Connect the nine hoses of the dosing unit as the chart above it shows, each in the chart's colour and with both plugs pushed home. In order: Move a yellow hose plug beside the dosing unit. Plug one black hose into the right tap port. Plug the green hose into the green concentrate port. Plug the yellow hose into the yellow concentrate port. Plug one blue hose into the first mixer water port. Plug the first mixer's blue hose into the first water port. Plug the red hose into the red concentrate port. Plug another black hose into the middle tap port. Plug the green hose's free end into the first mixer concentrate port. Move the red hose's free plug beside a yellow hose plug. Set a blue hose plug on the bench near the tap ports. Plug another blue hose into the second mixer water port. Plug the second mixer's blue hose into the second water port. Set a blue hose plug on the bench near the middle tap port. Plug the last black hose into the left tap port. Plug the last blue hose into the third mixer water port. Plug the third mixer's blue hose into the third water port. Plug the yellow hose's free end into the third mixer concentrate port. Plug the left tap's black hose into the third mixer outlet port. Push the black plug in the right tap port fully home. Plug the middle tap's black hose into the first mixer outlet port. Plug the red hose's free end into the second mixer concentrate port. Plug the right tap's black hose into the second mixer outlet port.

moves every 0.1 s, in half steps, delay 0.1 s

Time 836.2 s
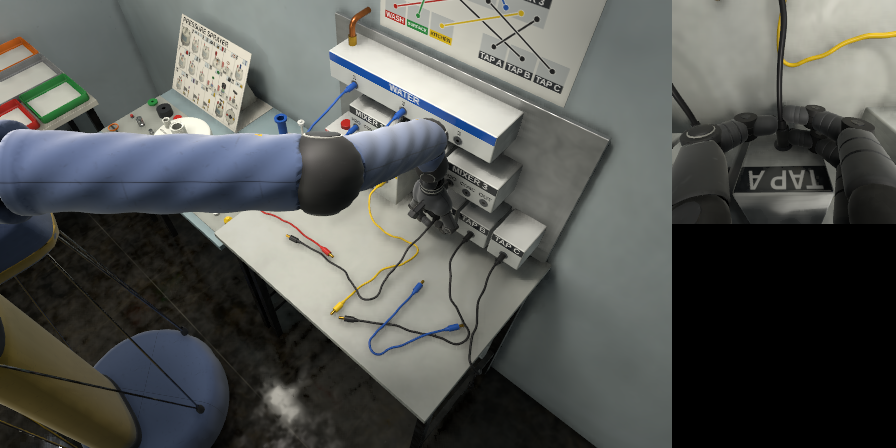C553 R555772451513598511436500577006t500482658i515506659m485515659e489626368

R508494512
hold
R506494510
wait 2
R500496504500500500500
R502494506498502500500
hold
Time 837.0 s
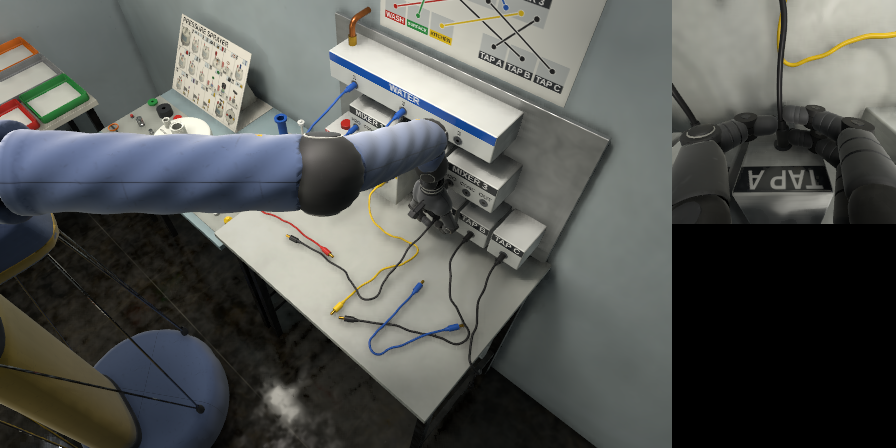C553 R555772451514598512436500576006t500482658i515506659m485515659e489626368

R502494506
R500494504
R500494502
R498496500
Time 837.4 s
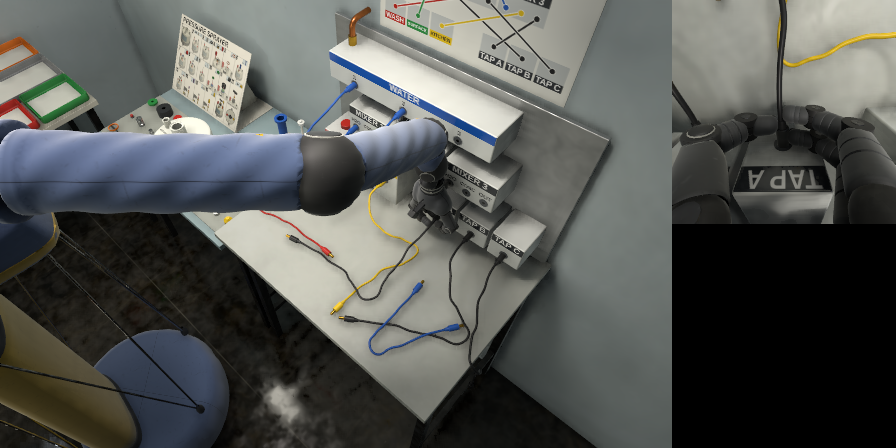C553 R555771451513598511436500577006t500482659i515506659m485515659e489625368

R496496500
hold
R496496500
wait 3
Rt500511494i500493496m500492497
Rt500505497i500502498m500498499
Rt500497500i500510500m500504501
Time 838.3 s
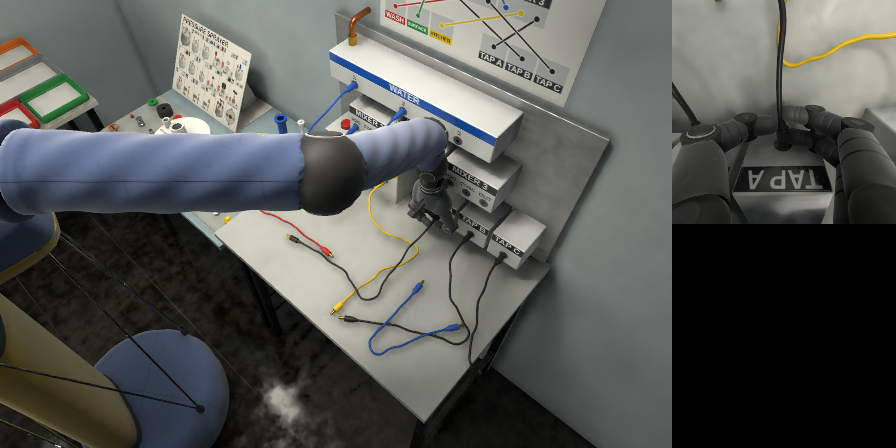C553 R555771451513599511436500577006t500482659i515506660m485515659e489625368

Rt500495501i500514500m500506501
Rt500494501i500514501m500506501
Rt500496500i500508501m500506501
Rt500499500
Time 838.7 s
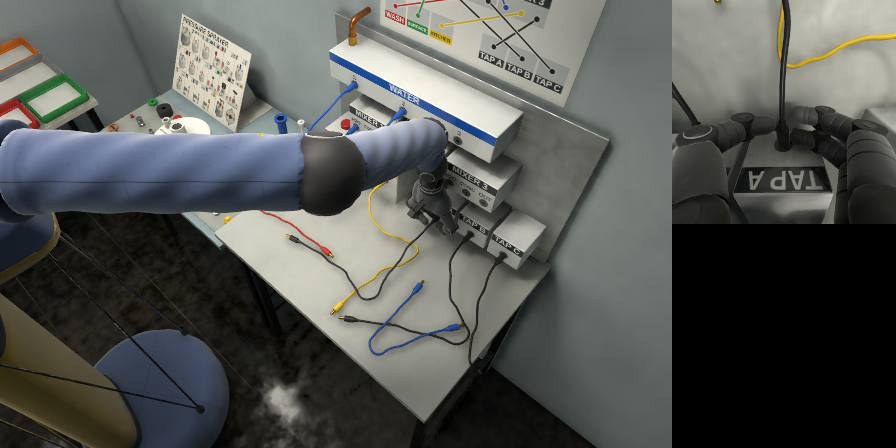C553 R555771451513599510436500577019t500478659i515519660m485519660e489625368

hold
Rt500501500m500503501
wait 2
Rm500501500
hold
R496492500
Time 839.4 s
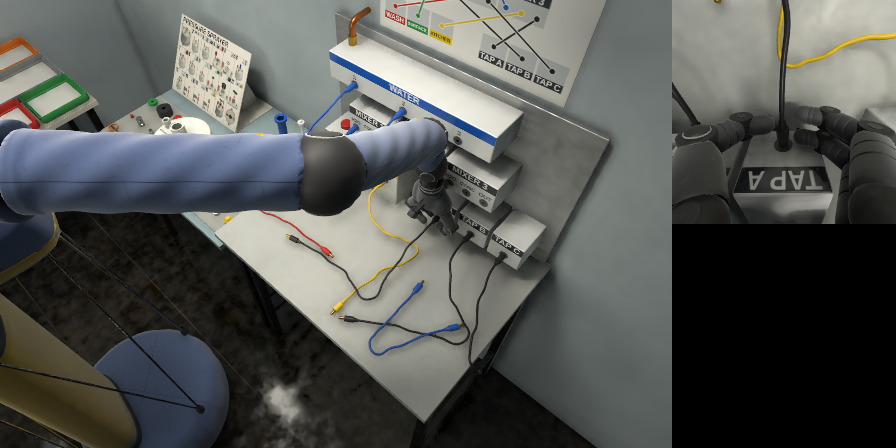C553 R555771451513599510436500577023t500477659i515522660m485523660e489625368

R496486498
R496480494m500499500
R492476492m500499500
R488476490m500498500
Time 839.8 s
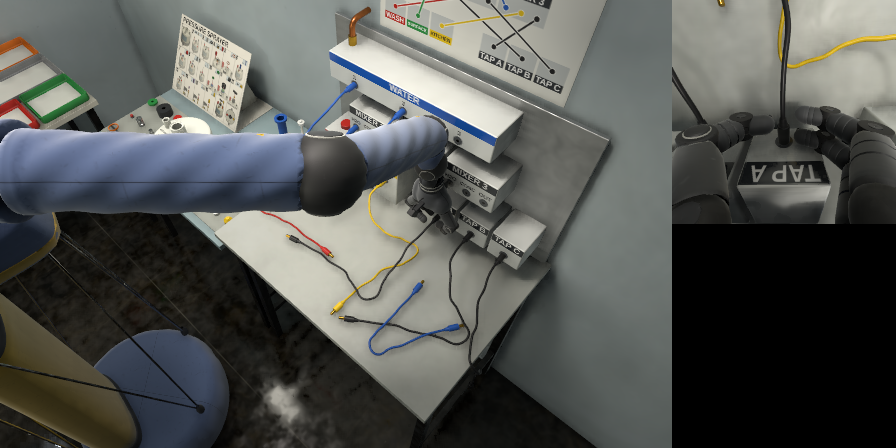C553 R555769450513599510437501577023t500477659i515522660m485523660e489624367

R484478488
R484478488
R484476488
R484478488
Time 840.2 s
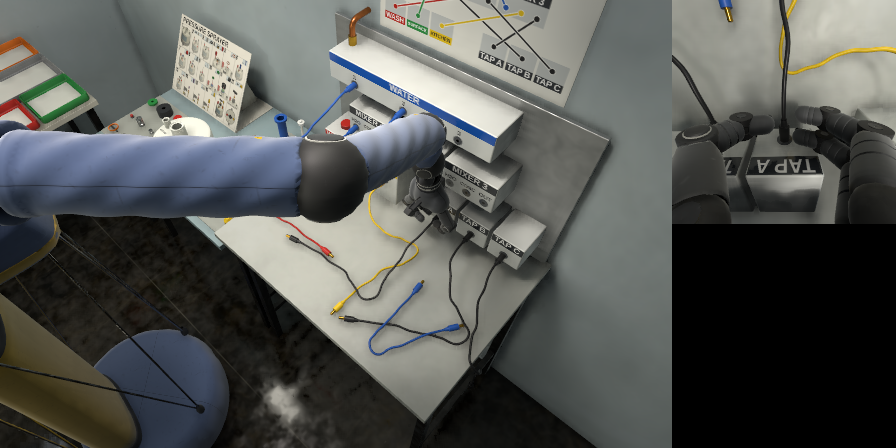C553 R552765448514599510437500577022t500477659i515522660m485522660e490621362

R488484490
R492490492
hold
hold
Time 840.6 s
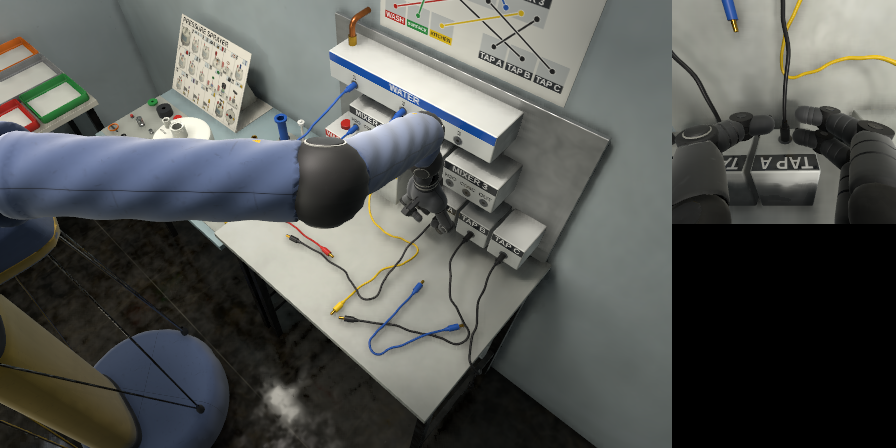C553 R550762446513599510437501577022t500477659i515522660m485522660e490619358

hold
R494498492500498500500t500499500i500501500m500501500
R492500482
R491500470500496500500
R491500462500496502500e500500482
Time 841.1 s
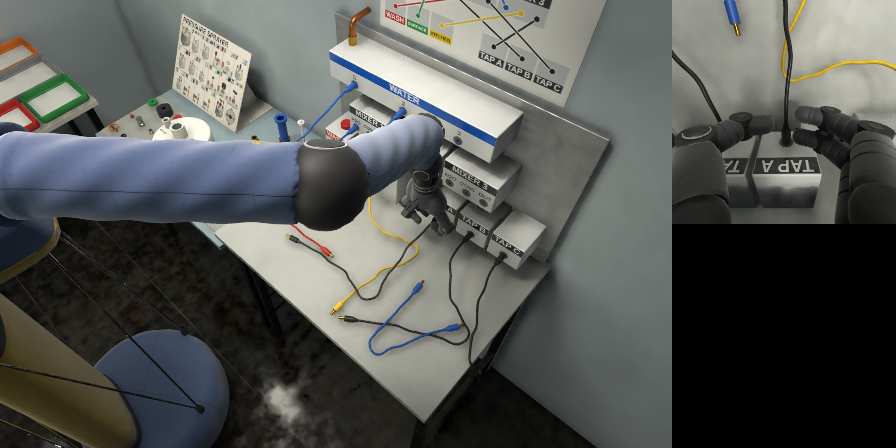C553 R550763444513599510436500577023t500477659i515522660m485522660e490619356

R491502452500494502500
R489502446500492500500
R487504440500492500500
R483506442500492502500
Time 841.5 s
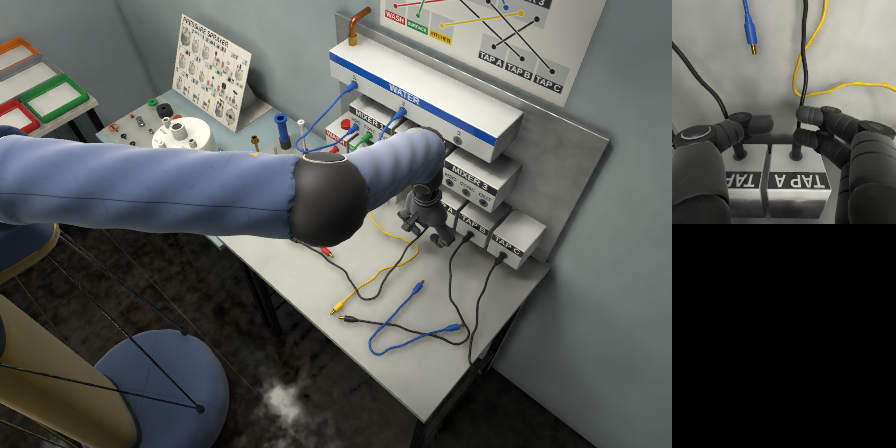C553 R548764434512599511433500574024t500476659i515523660m485522660e489617348

R483514442498494502500
R483520446498494502500
R483526450498494502500e496514478
R481532454500494502500
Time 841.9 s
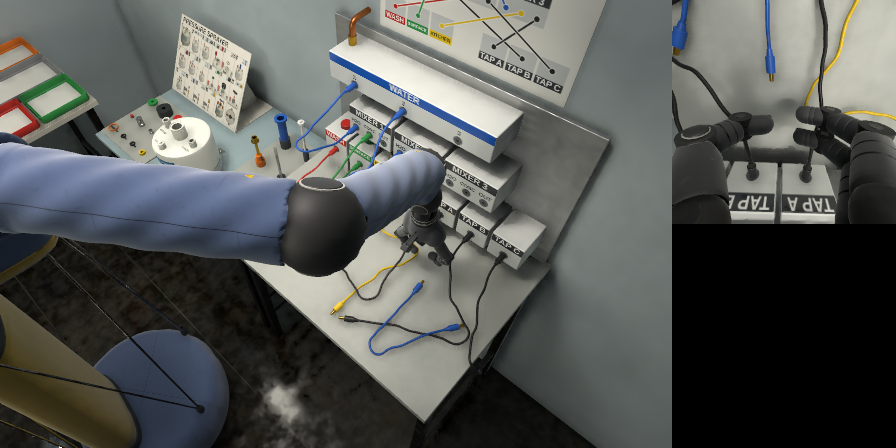C553 R545767422510599511429500570024t500476659i515523660m485522660e488618338

R479538458500494500500
R479538460498494500500
R483534466498494500500e498518498
R487526470
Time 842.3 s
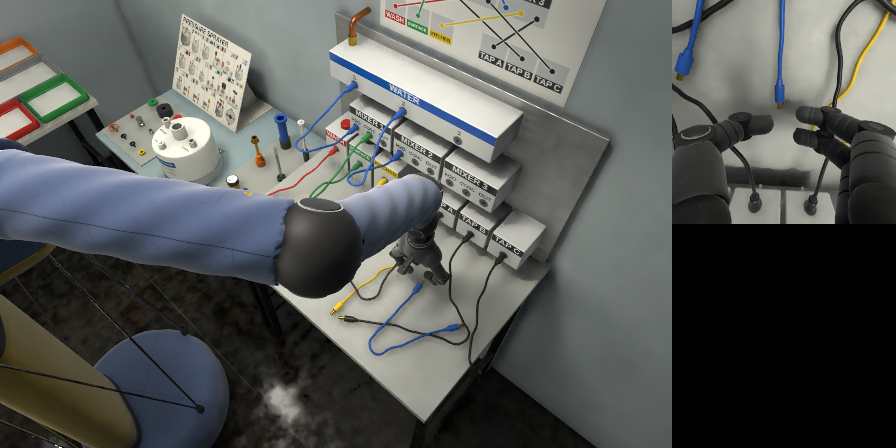C553 R542776413509599510426500567024t500476659i515523660m485522660e487621333

R488518478500498500500
R488512486500498500500e496522492
R492504492
hold
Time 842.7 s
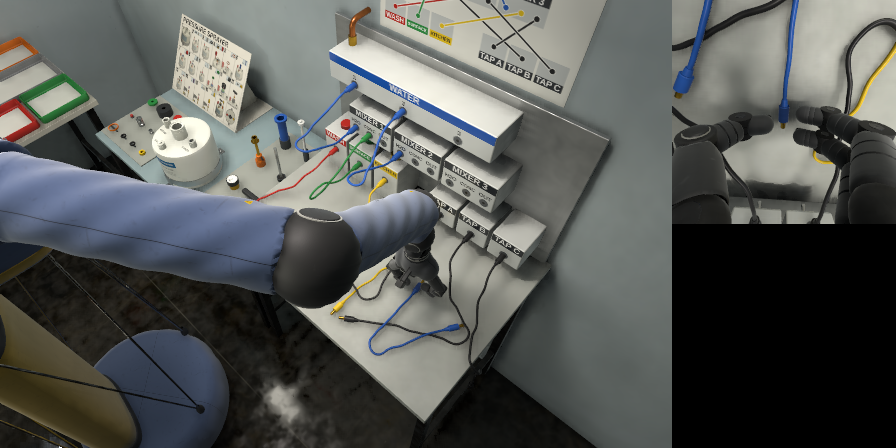C553 R540781408509599510424500565024t500476659i515523660m485522660e486623331

hold
hold
R498502502
R498508500500502502500
R498514500498504502500
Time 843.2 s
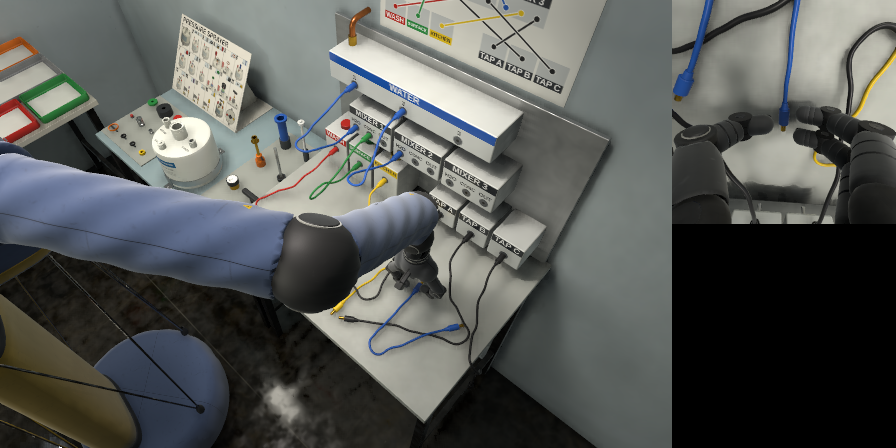C553 R540782408509599510424500565024t500476659i515523660m485522660e486624330

R498516502498504502500
R498514502498504500500
R498508500
R496502502
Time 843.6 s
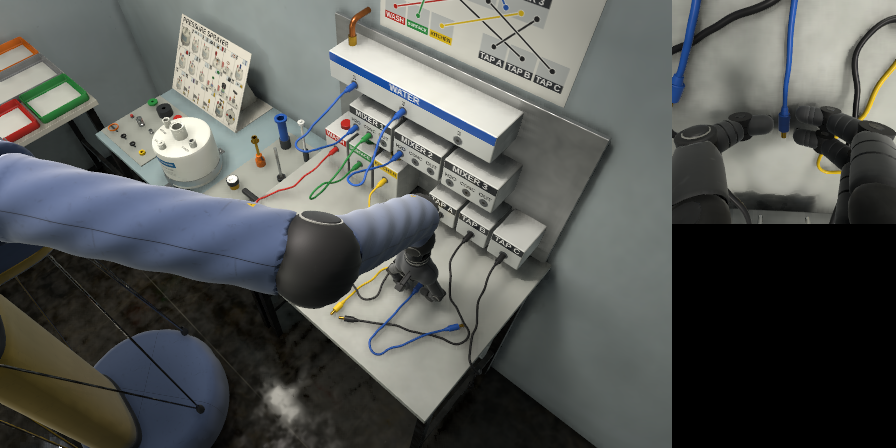C553 R540786408507599509426500567024t500476659i515523660m485522660e486627333

R496498502500500500500
hold
hold
R496500498
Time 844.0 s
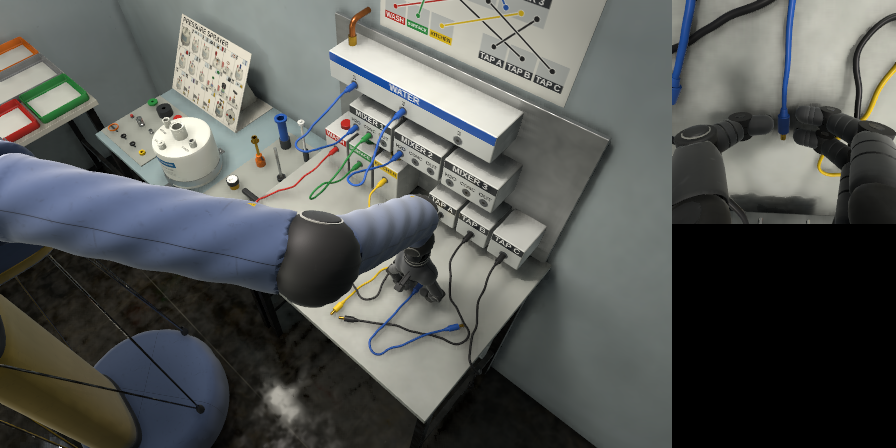C553 R540786408507599508426500568024t500476659i515523660m485522660e486627334

R496504498
R496506498498502500500
R496506498
R498508500
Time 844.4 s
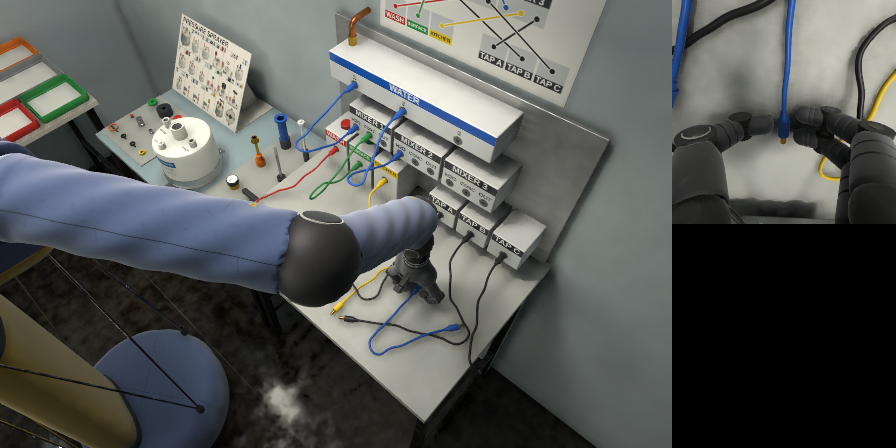C553 R539788408507599508427500568024t500476659i515523660m485522660e486628334

R498508498
R498508500
R498496500
R496494498
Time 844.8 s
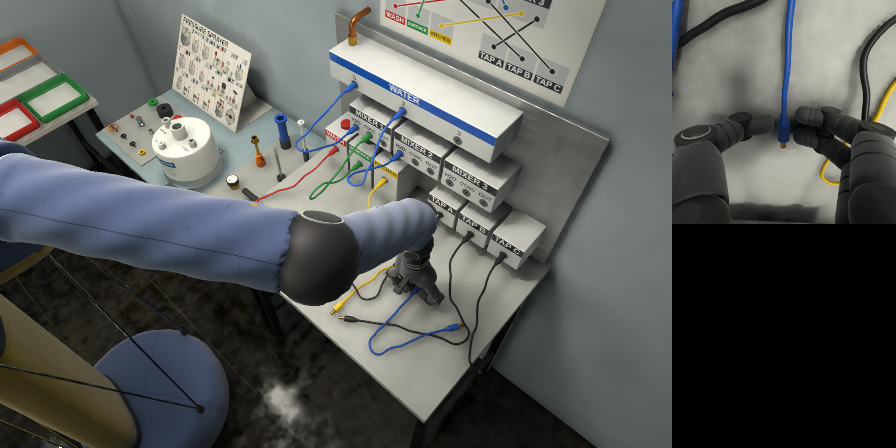C553 R539790408507599508427500568023t500476659i515522659m485522660e486629335

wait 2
R498496500
hold
Rt500504500i500497501m500496500
Rt500505500i500495501m500495500
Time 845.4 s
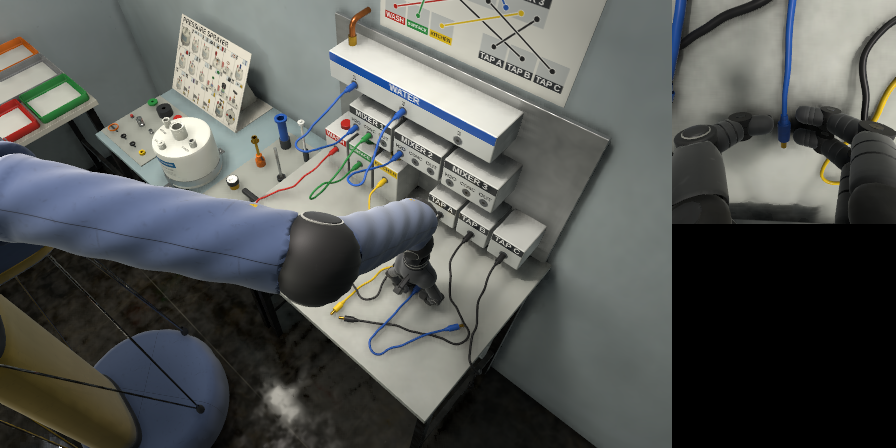C553 R539789408507599508427500568024t500476659i515523660m485522660e486629335

Rt500505500i500495500m500495500
Rt500504500i500495500m500495500
Rt500503500i500495500m500495500
Rt500499500i500495500m500498500
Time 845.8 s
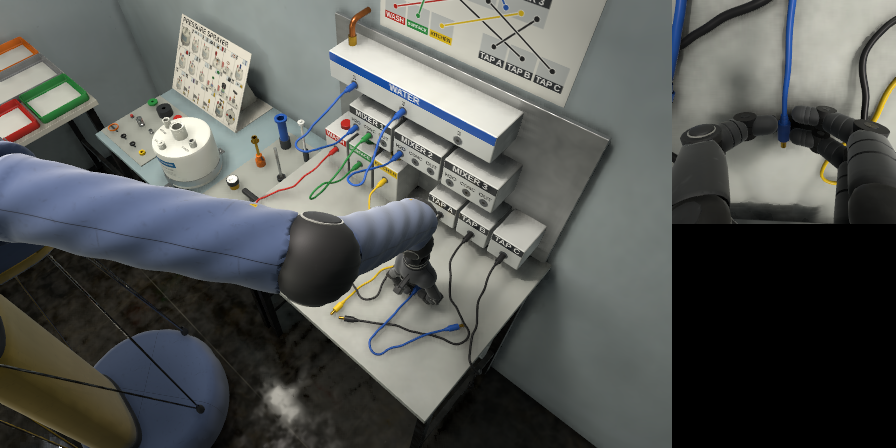C553 R539789408507599508427500568013t500482659i515517660m485517660e486629335

Rt500498500i500495500m500500499
Ri500495500
R498498498i500495500m500501500
Ri500495500
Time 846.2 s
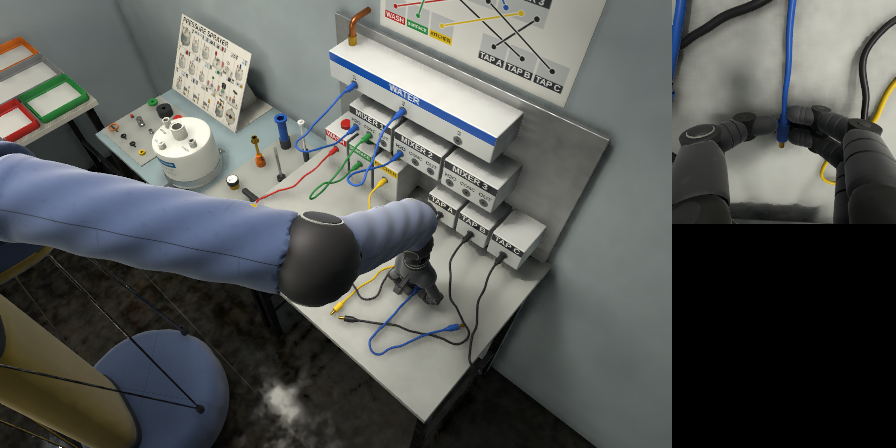C553 R539789408507599508427500568011t500480659i515512660m485516660e486629335

R496498500t500503499i500500499m500499500
Rt500505498i500499499m500497499
hold
R498498500m500497499
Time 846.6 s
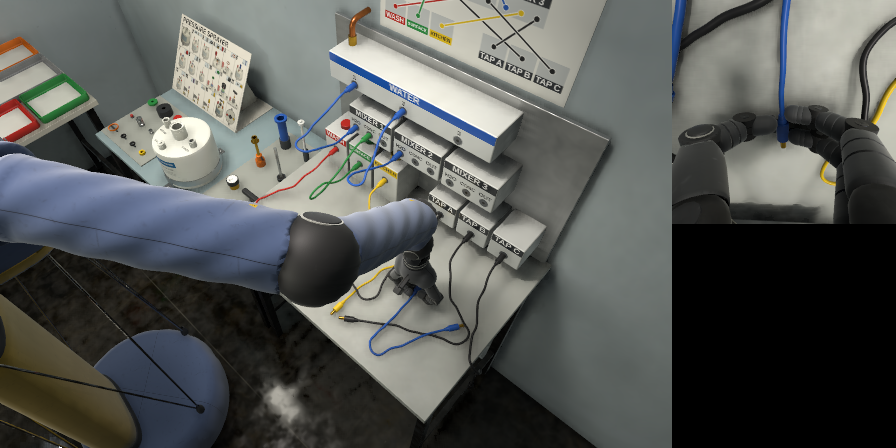C553 R539790408507599508427500568010t500481659i515510660m485516660e486629335

hold
hold
hold
hold
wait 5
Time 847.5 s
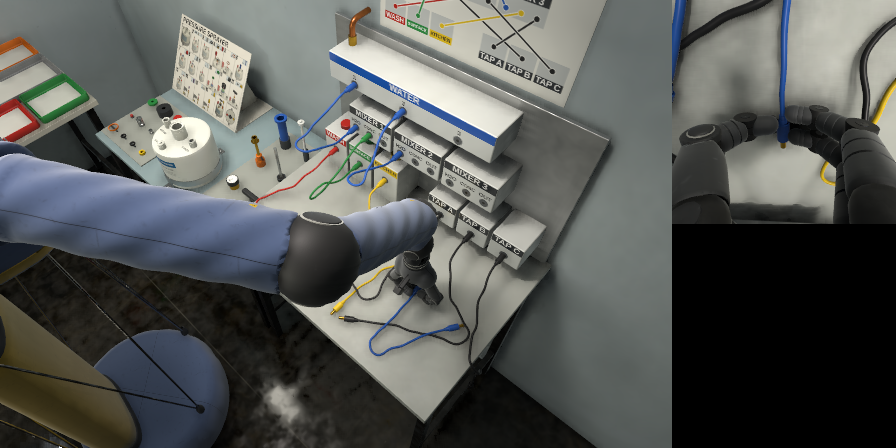C553 R539790408507599508427500568009t500482659i515510660m485516660e486629335

R498496500t500505498i500497499m500496499
Rt500507497i500496498m500495498
R498494500t500509496i500494497m500493497
R496492502
R496488502
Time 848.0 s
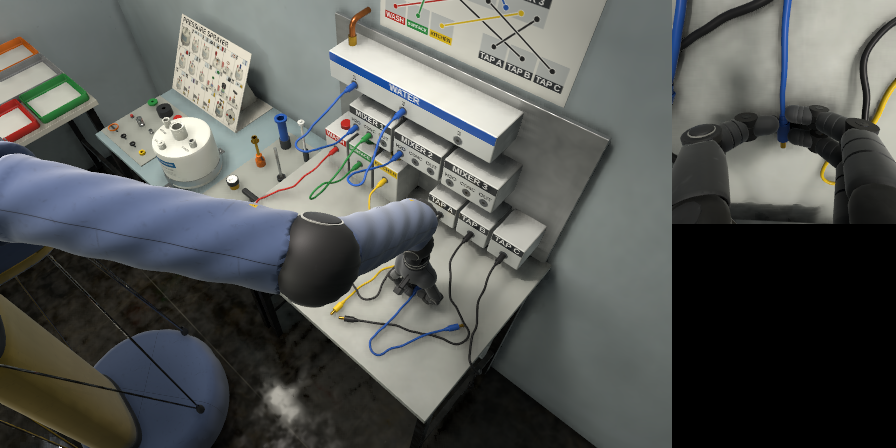C553 R539789407507599508427500568008t500483658i515510660m485515660e486629335

R498486500i500493497m500493497
R500486500
R498486502
hold
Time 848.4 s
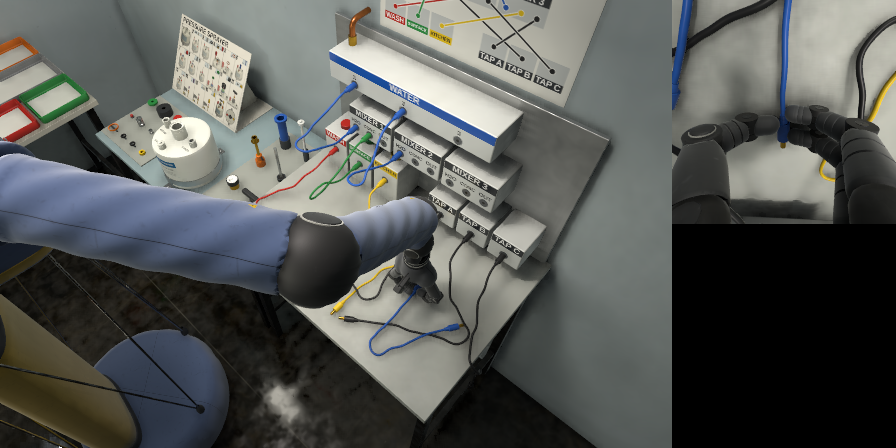C553 R539788408507599508427500568007t500483659i515510660m485515660e486628334

hold
hold
hold
hold
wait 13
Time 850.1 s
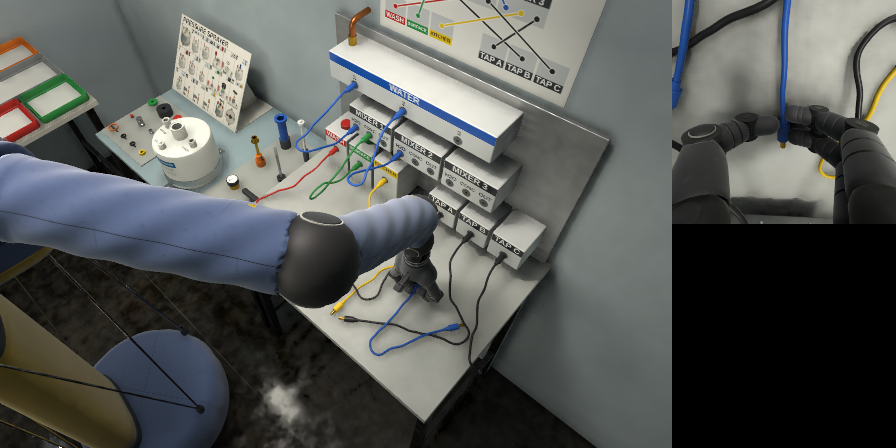C553 R539787408507599508427500568007t500483659i515510660m485515660e486628334

hold
hold
hold
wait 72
R496488500
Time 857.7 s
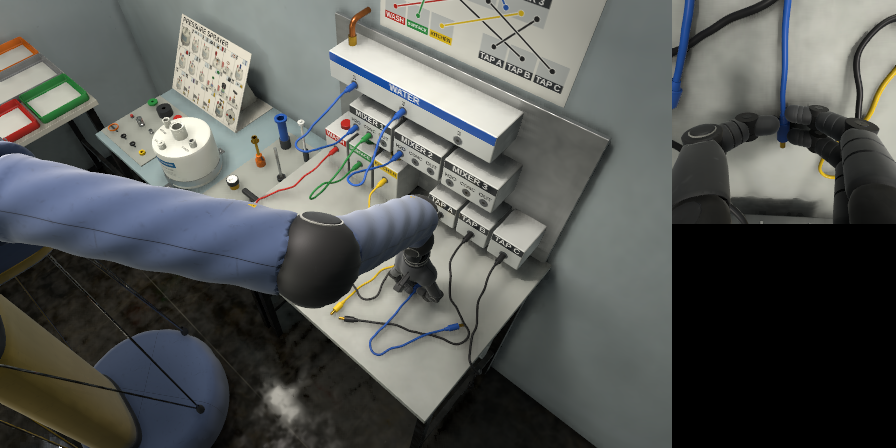C553 R539787408507599508427500568007t500483659i515510660m485515660e486628334

R496480500
R496470502
R496464504
R498454506500502498500
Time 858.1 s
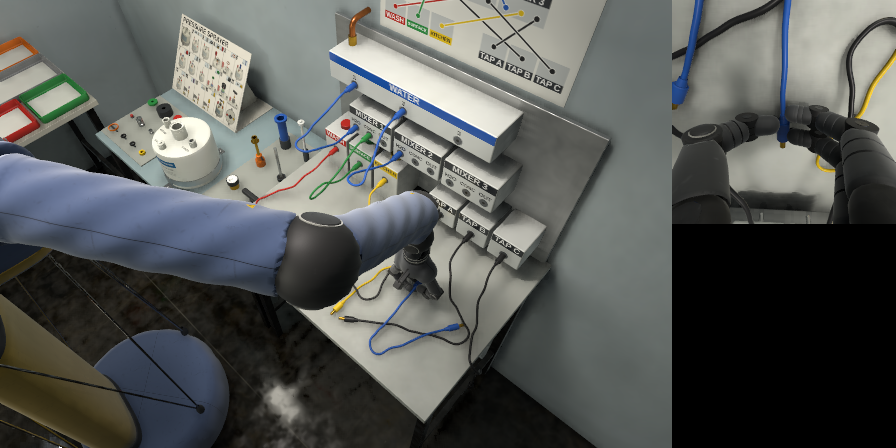C553 R539783408507599508427500568007t500483659i515510660m485515660e486626332

R498446510
R498442510502502500500e502476494
R498442512
R496444510
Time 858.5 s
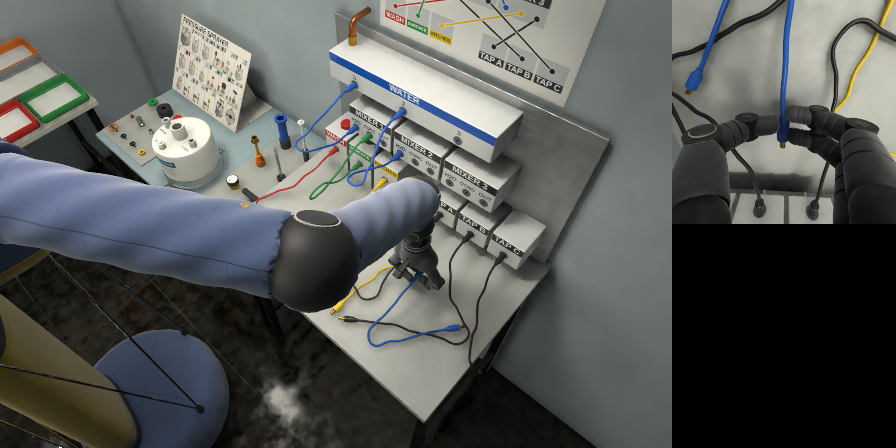C553 R539772410508599509428500569007t500483659i515510660m485515660e486621329

R496444512
R496444516500502500500
R498444518
R496446518e504480510
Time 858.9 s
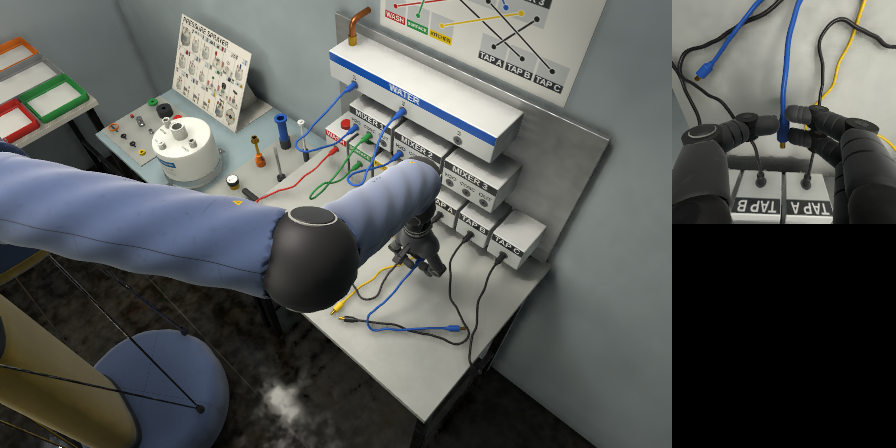C553 R539761413509599509428500570007t500483659i515510660m485515660e485616326

R498448520500502500500
R499448526
R499450528500502500500
R499450532500502500500
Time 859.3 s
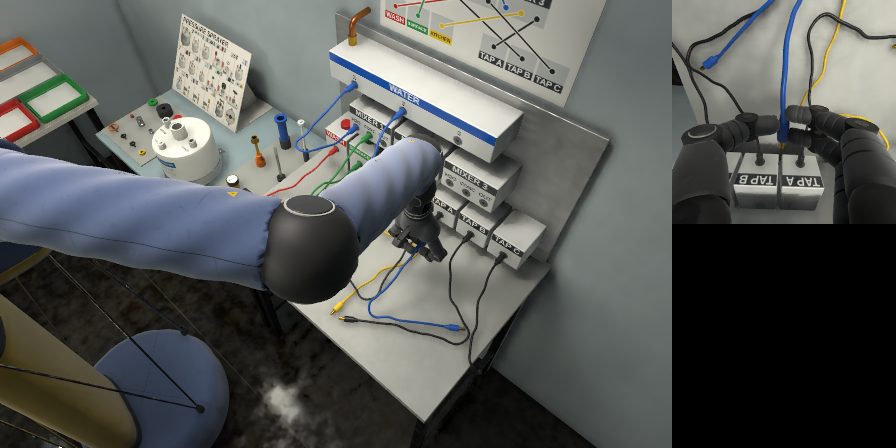C553 R539750418509599509429500571007t500483658i515510661m485515660e486611326

R499452532
R501454534498502500500e509482530
R503456534500504500500
R507460536
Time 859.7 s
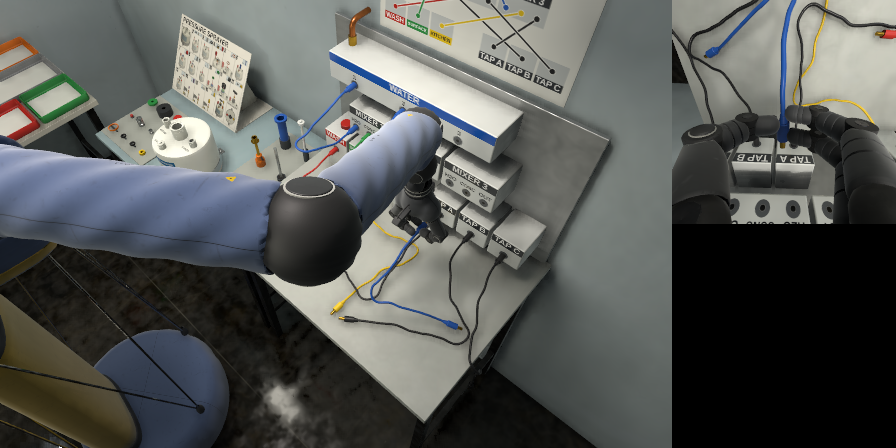C553 R540741424509599509430500572007t500483658i515510661m485515660e486607330

R511464540500502500500
R515472544
R521482546498502500500
R527490543e511500560
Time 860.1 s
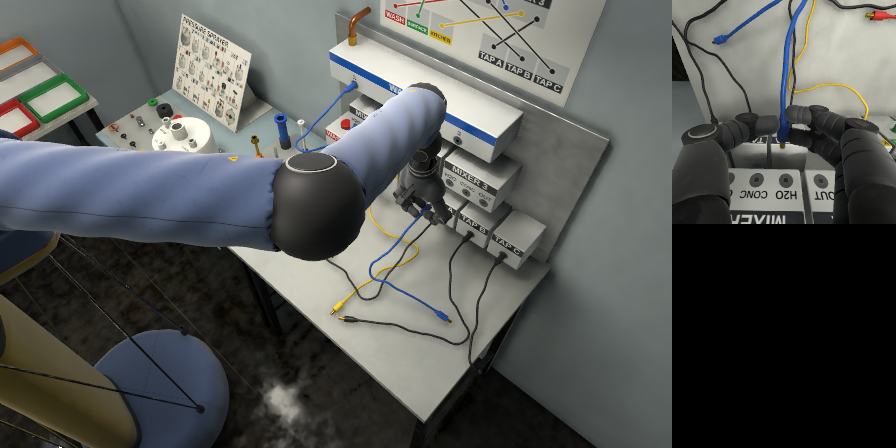C553 R543735433509599509431500573007t500483658i515510661m485515660e488605336

R531494541500502498500
R527496533
R521498526
R516496518
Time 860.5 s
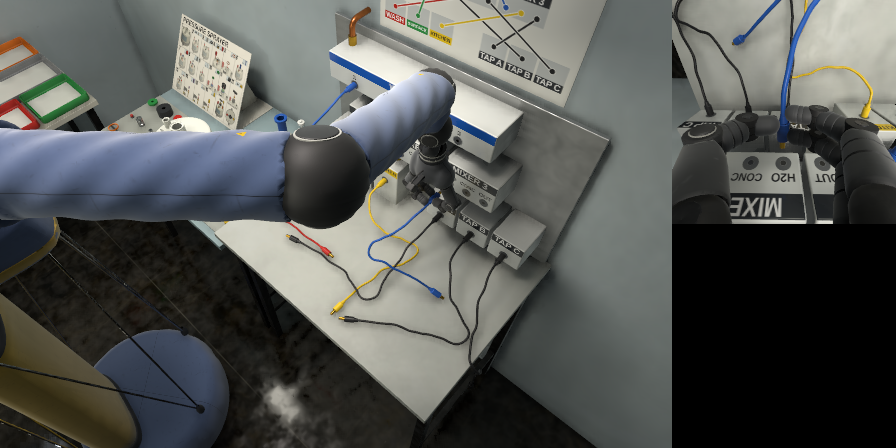C553 R550735441509599509432500574007t500483658i515510661m485515660e489605347

R512496514
hold
hold
hold
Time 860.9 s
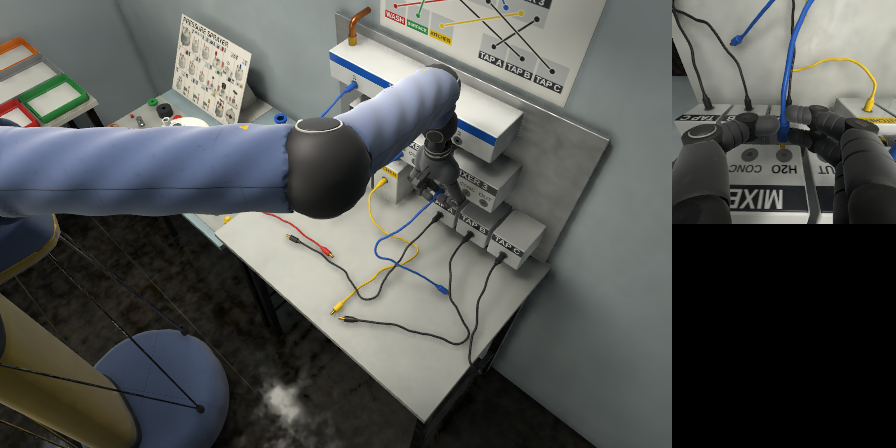C553 R552735444510599509432500574007t500483658i515510661m485515660e490605351

hold
hold
hold
hold
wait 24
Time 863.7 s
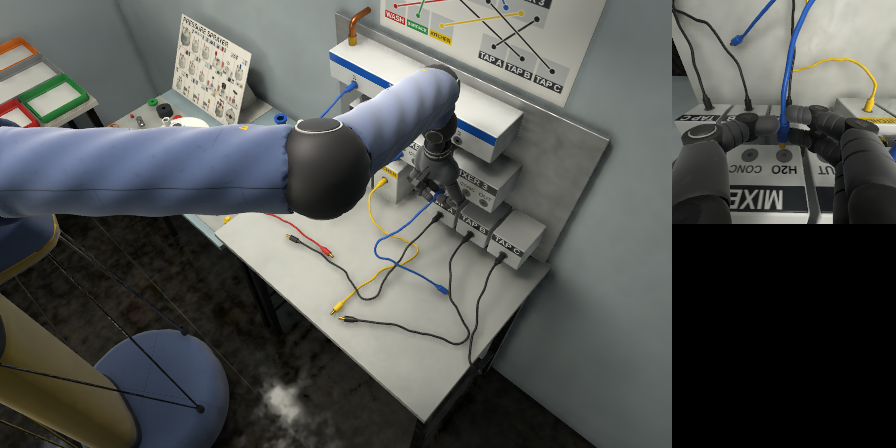C553 R552735443510599509432500574006t500483658i515510661m485515660e490605351

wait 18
Rt500504498i500496498m500496498
hold
hold
hold
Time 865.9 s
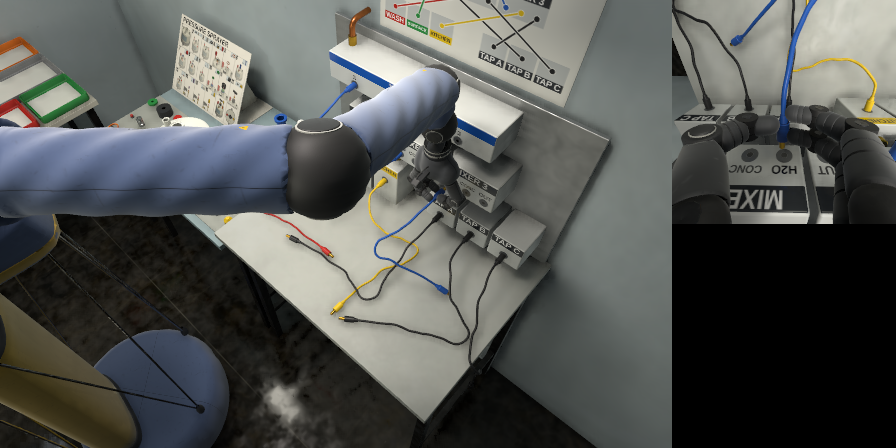C553 R552735443510599509432500574007t500483658i515510661m485515660e490605351

hold
R498496502
R498498506
R502498510
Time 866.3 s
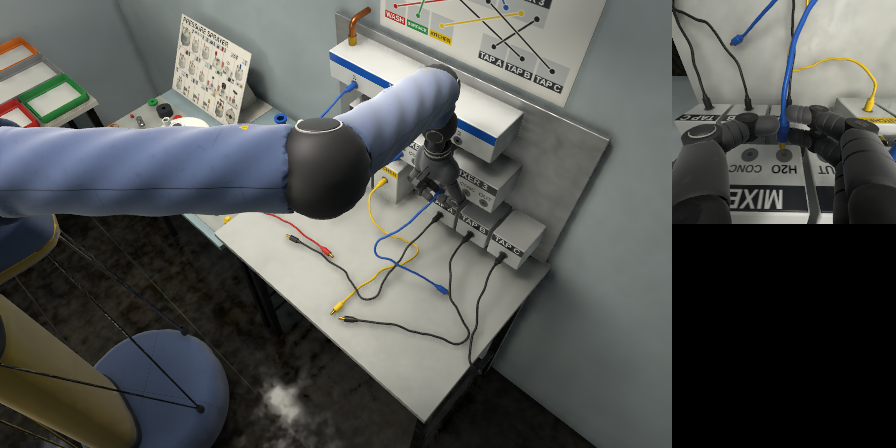C553 R552735444510599509432500574007t500483658i515510661m485515660e490605351

R504498512500498502500
R504496512
R500496508
R500496504
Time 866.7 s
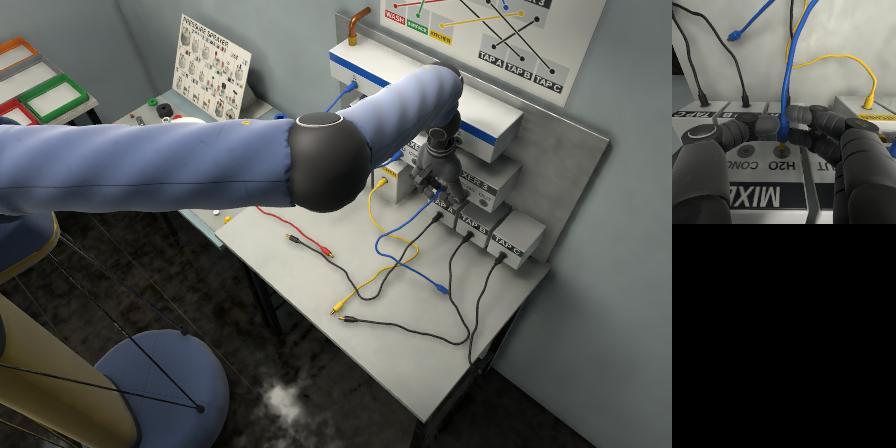C553 R554735446509599509432499573007t500483658i515510661m485515660e490606354

R498496500
hold
hold
hold
hold
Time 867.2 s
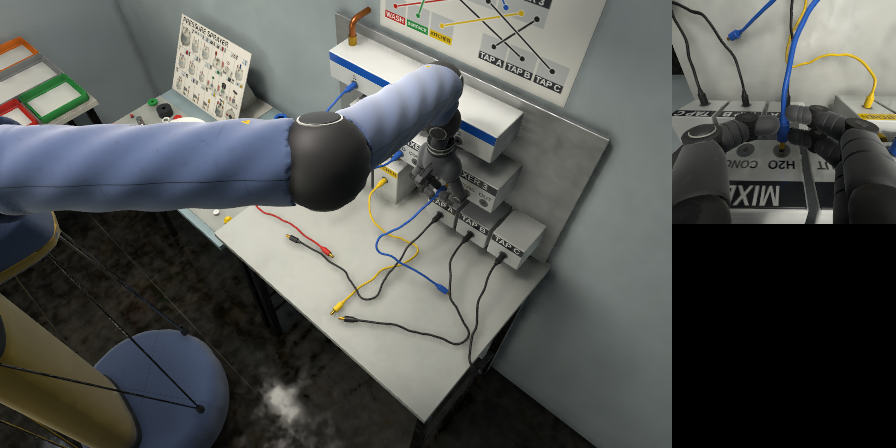C553 R554735446509599509432499573007t500483658i515510661m485515660e490606355

hold
R498496500
R500496502
hold
R498496502
R500496504
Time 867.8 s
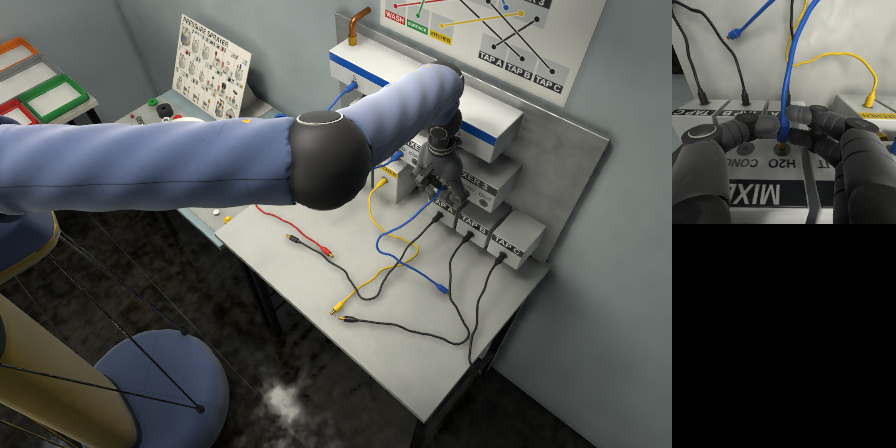C553 R554735447509599509432499573007t500483658i515510661m485515660e490606355

R500496504
R500496504
R500496504
R502496506
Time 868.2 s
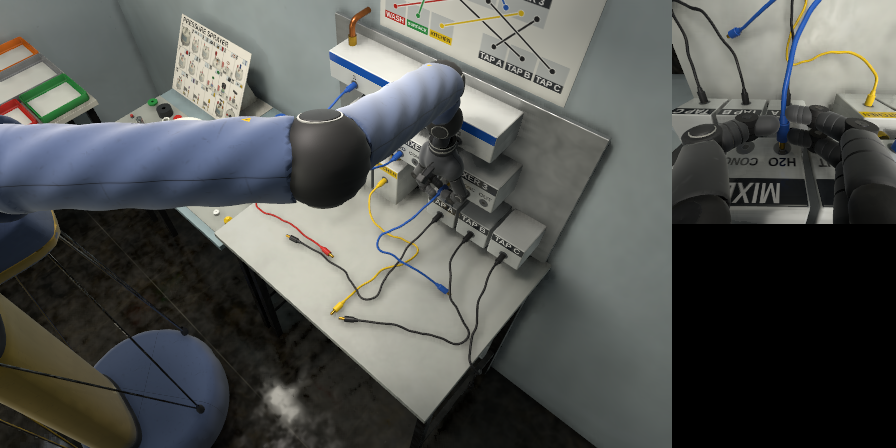C553 R555735447509599509432499573007t500483658i515511661m485515660e490606356

R502496504
R502494504
R502492506
R504492508
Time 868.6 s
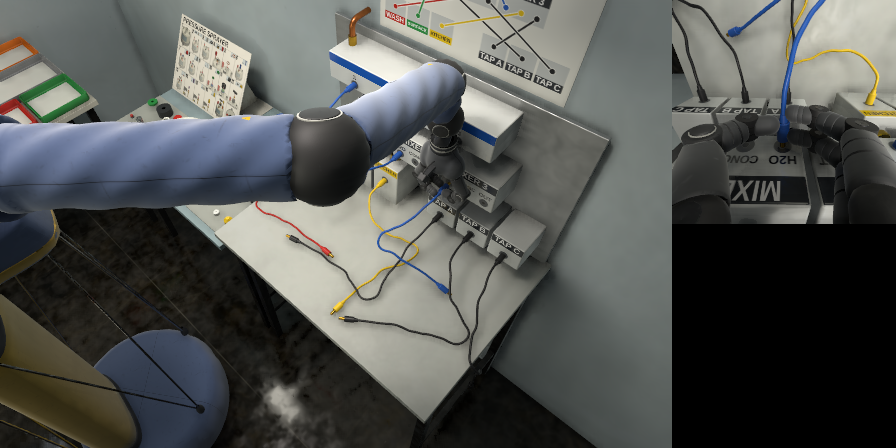C553 R556735448509599509432499573007t500483658i515510661m485515660e490606357

R504492508
R502494506
R496496500
hold
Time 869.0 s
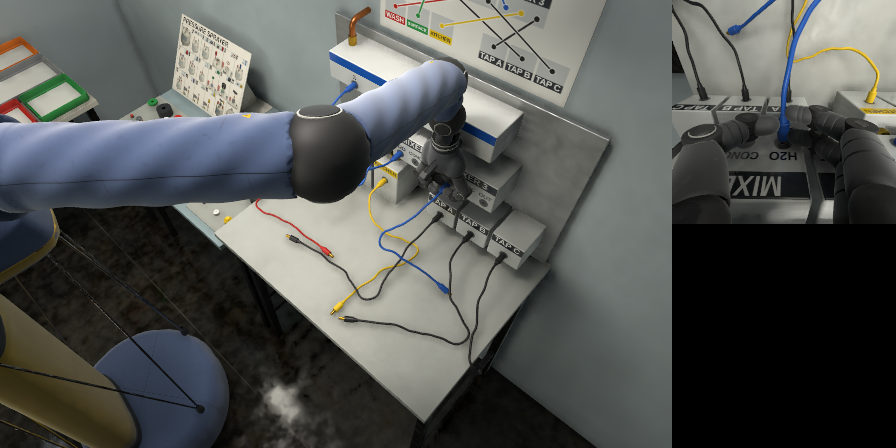C553 R557735448509599509431499573007t500483658i515510661m485515660e490606359

hold
hold
hold
hold
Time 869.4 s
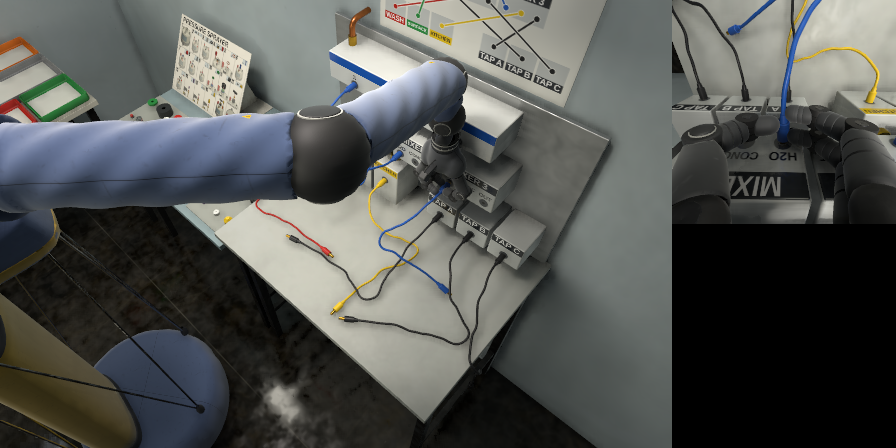C553 R556735448509599509432499573007t500483658i515510661m485515660e490606358

Rt500503499i500497498m500497499
Rt500502499i500500498m500499499
Rt500498500i500505499m500502500
Rt500496500i500508499m500504500
Rt500496500i500508500m500504500
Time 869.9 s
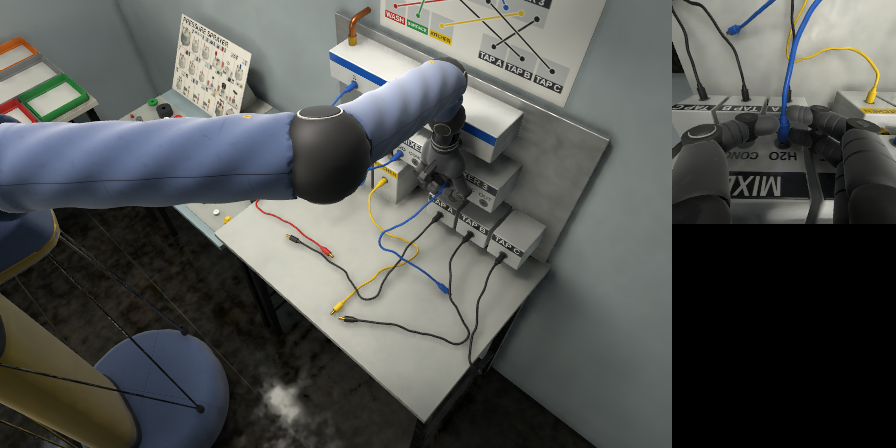C553 R556735448509599509432499573009t500483659i515512660m485516660e490606358

Rt500497500
R494496500t500499500
hold
R496496500
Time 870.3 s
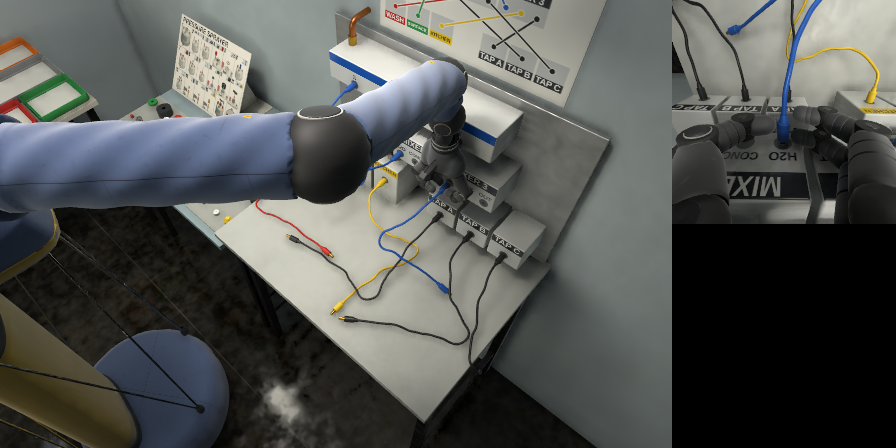C553 R556735448509599509432499573018t500479658i515519660m485520660e490606358

hold
R496496500
hold
R496496500
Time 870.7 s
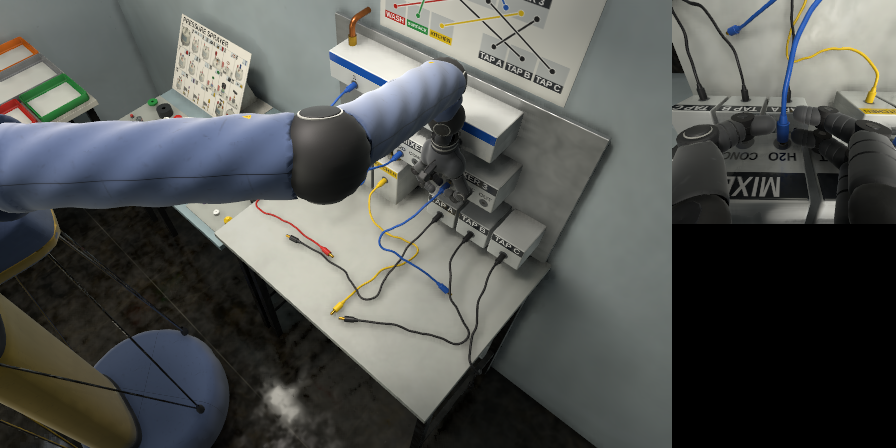C553 R556735448509599509432499573018t500479659i515520660m485520660e490606358

R496498500500502498500
R496500500500504498500
R494502498
R494502498500504498500
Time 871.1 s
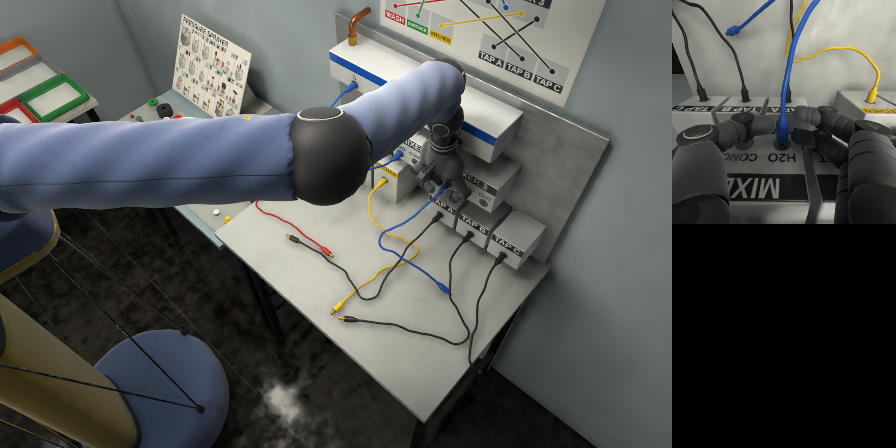C553 R556735448510599509433500574018t500479659i515520660m485520660e490607358

hold
R496500500500504498500
hold
hold
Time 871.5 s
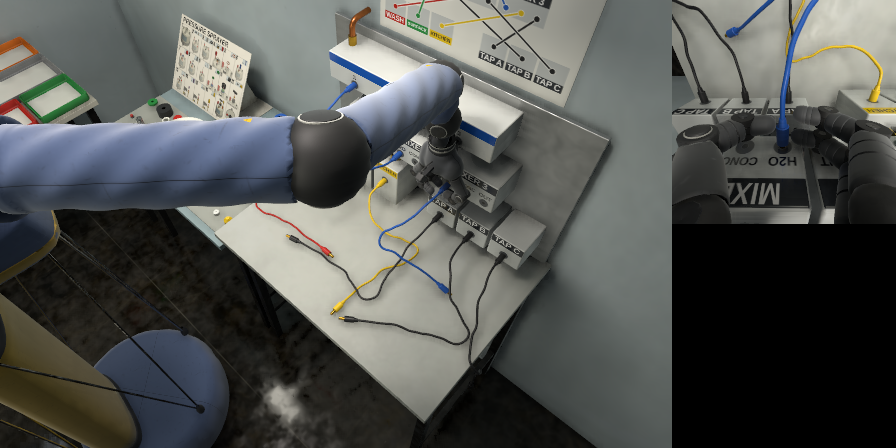C553 R556736448511599509434501576018t500479659i515520660m485520660e490607357

hold
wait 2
Rt500506500i500495500m500495500
hold
Rt500502500i500495500m500495500
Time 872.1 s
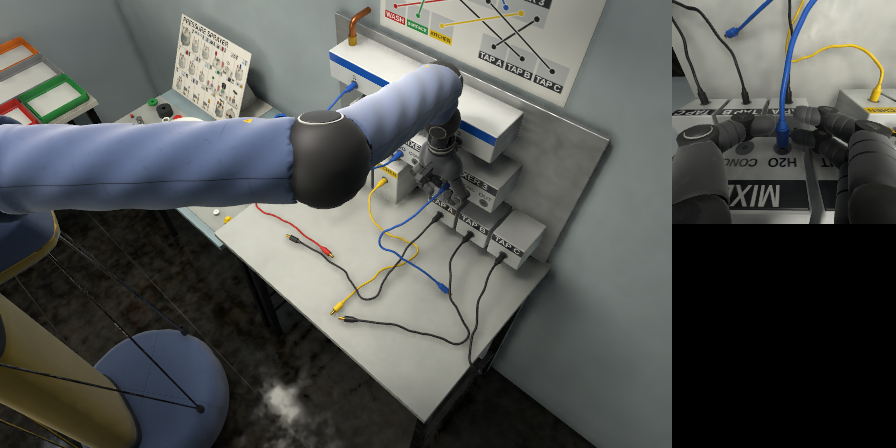C553 R556737448511599509435501576017t500480659i515519660m485519660e490607357

R496496500t500498500i500495500m500499500
Ri500495500
Ri500495500m500500499
Ri500495500
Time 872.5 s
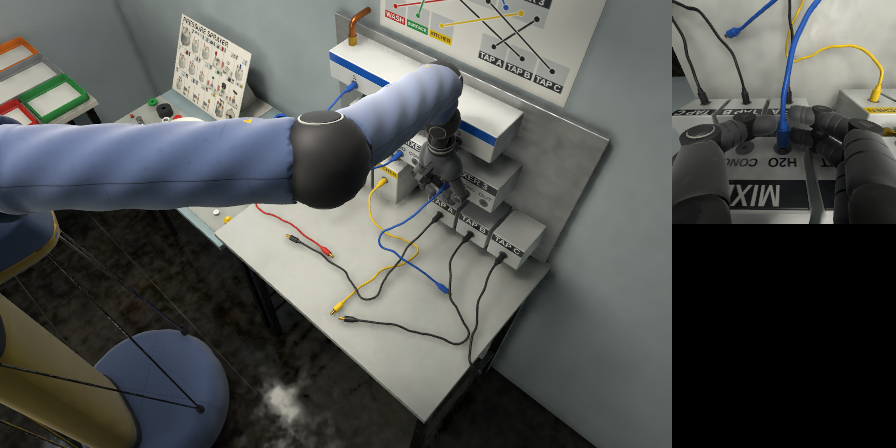C553 R556736448511599509435501576012t500480659i515513660m485517661e490607357

Rt500503498i500499499m500497498
Rt500507497i500497498m500494498
Rm500494498
hold
